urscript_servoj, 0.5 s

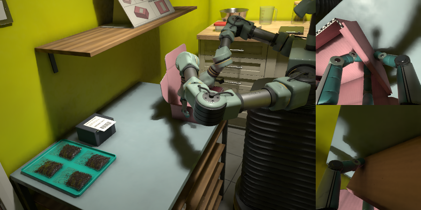R joints 110 7 -110 112 -138 90 158, 512 30 821, 55 1 -83, -23 96 -14, 3, tips 0 -17 143, 3 5 141, -6 2 141. L joints 92 51 -78 110 -128 125 105, 460 255 842, 0 -3 -100, 1 100 -3, 21, tips 0 21 145, 14 -11 143, -14 -11 143. Torso joints 181. Base. Camera 87 1147 1413, 45 -75 -48, -88 -47 -8
servoj([1.9141, 0.1266, -1.9156, 1.9540, -2.4161, 1.5676, 2.7589]) # right
rq_move(249) # right
set_thumb([0.000, -0.017, 0.143]) # right
set_index([0.003, 0.005, 0.141]) # right
set_middle([-0.006, 0.002, 0.141]) # right
servoj([1.5990, 0.8862, -1.3610, 1.9204, -2.2267, 2.1807, 1.8410]) # left
rq_move(216) # left
set_thumb([0.000, 0.021, 0.145]) # left
set_index([0.014, -0.011, 0.143]) # left
set_middle([-0.014, -0.011, 0.143]) # left
set_torso([0.181])
set_base([0.000, 0.000, 0.0000])

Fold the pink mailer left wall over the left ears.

servoj([1.9114, 0.1297, -1.9155, 1.9556, -2.4167, 1.5644, 2.7592]) # right
rq_move(224) # right
set_thumb([0.000, 0.007, 0.129]) # right
set_index([-0.019, -0.010, 0.119]) # right
set_middle([0.019, -0.011, 0.119]) # right
servoj([1.6198, 0.8726, -1.3907, 1.9224, -2.2492, 2.2034, 1.8405]) # left
rq_move(255) # left
set_thumb([0.000, 0.010, 0.142]) # left
set_index([0.009, -0.005, 0.141]) # left
set_middle([-0.008, -0.005, 0.141]) # left
set_base([0.000, 0.000, -0.0002])
